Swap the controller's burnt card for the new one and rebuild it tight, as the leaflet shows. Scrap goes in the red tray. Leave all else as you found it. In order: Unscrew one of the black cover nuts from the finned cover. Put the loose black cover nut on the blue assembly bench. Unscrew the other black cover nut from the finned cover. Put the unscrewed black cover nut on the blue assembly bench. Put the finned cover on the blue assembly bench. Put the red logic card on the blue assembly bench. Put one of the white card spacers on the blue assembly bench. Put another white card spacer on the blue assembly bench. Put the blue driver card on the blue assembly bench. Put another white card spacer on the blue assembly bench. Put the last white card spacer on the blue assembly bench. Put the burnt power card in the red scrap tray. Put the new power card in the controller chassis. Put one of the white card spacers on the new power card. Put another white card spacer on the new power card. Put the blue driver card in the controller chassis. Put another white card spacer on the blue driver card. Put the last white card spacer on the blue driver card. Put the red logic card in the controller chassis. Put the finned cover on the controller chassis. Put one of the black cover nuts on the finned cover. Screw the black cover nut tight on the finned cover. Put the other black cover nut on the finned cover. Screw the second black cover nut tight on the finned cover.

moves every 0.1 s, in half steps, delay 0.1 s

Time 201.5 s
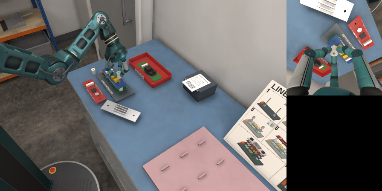C548 R473661433500600500420500560016t500483652i514508652m486508651e420622394

R503502501i489491493m510491494
R501502504i490491494m510491494
R499500504i490491494m510491494
R497500505i489491494m510492494
R497500503i490491494m510491494
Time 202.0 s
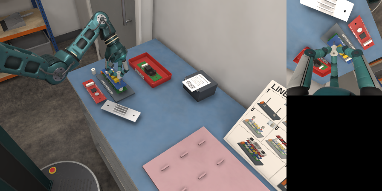C548 R473661434500600500420500560016t500483652i514508652m486508651e420622394

R497500499i490491494m509491494
Ri490491494m509491494
R501502497i490491494m510491494
R503500497i490491494m510491494
R504500501i490491494m510491494
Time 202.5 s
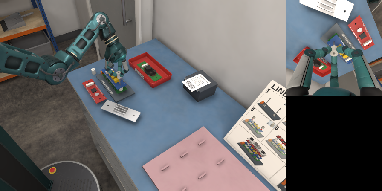C548 R473662433500600500420500560016t500483652i514508652m486508651e420622393

R504500505i490491494m509491494
R501502504i490491494m509491494
R499504503i490490494m509491494
Ri490491494m509491494
Ri490491494m509491494
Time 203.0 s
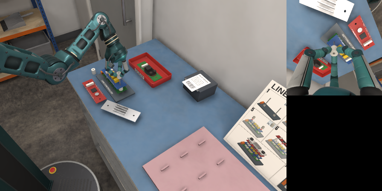C548 R473662434500600500420500560016t500483652i514508652m486508651e420622394

Rt500511495i490490494m509491494
Ri490490494m509491495
Ri490490494m509491495
Ri490490494m509491494
Ri490490494m509491494
Ri490490494m509491494
R500502500i490490494m509491494
R500518500i490490494m509491494
R500538500i490490494m509491494
R501550502i490490494m509491494
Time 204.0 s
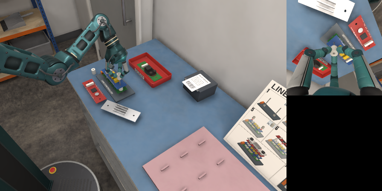C548 R473665433500600500420500560016t500483652i514508652m486508651e420622393

R501554502i490490494m509491494
R501542502i490490494m509491495
R500526500i490490494m509491495
Ri490490494m509491495
R501504502i490490494m509491495
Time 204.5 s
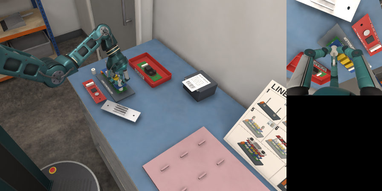C548 R473675433500600500420500560016t500483652i514508652m486508651e419624392

Ri490490494m509491494
Ri490490494m509491494
Rt500508496i492492495m507493496
Rt500503499i497497499m503497499
R500502500t500499500i501500500m499500500
Rt500499500m499501500
Rt500498500i501501500m498501500
Rt500498500i502501500m498501500
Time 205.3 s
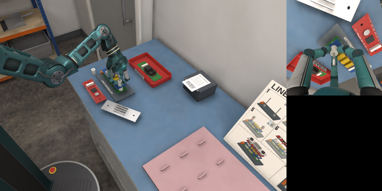C548 R473675434500600501420500560019t500481652i515509652m485509652e419624392

R500498500t500495500i505503500m496502500
R500478500i505503500m496503500
R500456500
R500436500
R500426500m498501500
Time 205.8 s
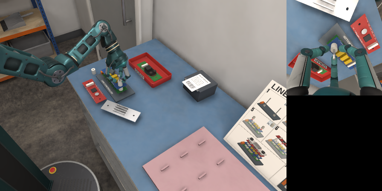C548 R473669434500600500420500560030t500476652i521512652m480511652e419623392

R500430500500496500500
R495440504498490501500m499501500
R456462540498482501500
R411486582500474500500
R395500596500470500500
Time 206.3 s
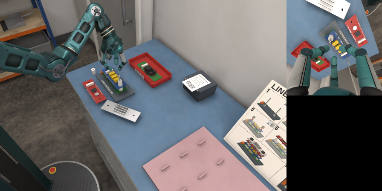C548 R467654439500600500415500552032t500476652i521512652m479512652e419621396

R402504587500470500500
R416516576501470502500
R422532572501468502500
R432550562501466502500
R442566553500466500500
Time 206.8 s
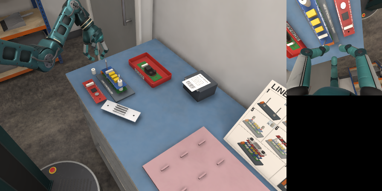C548 R443659462500600500403500525032t500476652i521512652m479512652e406618405

R452582541502466499500
R464590533502468499500
R477580520503474501500
R487560511503482501500
R497534503502490499500
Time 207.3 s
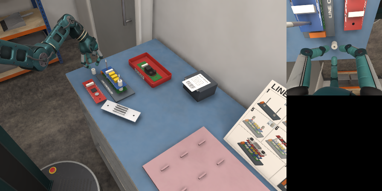C548 R432680471500600499400500497032t500476652i521512652m479512652e400619406

R500512500
hold
R500500500
hold
hold
hold
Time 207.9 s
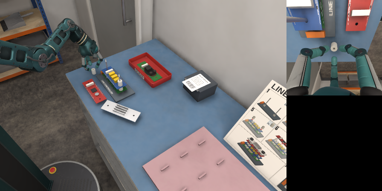C548 R432683471500600500400500495032t500476652i521512652m479512652e399620406

hold
R502512499
R502524499
R502526499
R502520499
R502512499
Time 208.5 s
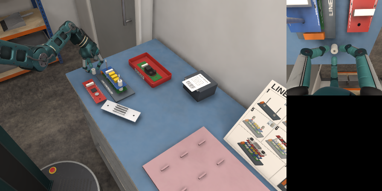C548 R432686471500600500400500495032t500476652i521512652m479512652e400619406

hold
hold
hold
R497502499t500505500i495497500m503498500
Rt500509500i492495500m508495500
R500502500t500502500i497498499m502499500
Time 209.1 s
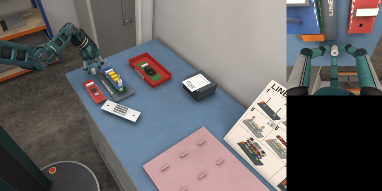C548 R432688471500600500400500495030t500477652i520512652m479512652e400619407

Rt500505498i492495496m508496497
Rt500499500i499500500m502499500
R500496500t500499501i502501501m500500501
R500476500t500502499i498499499m502499499
R501454497t500507497i492495496m508496496
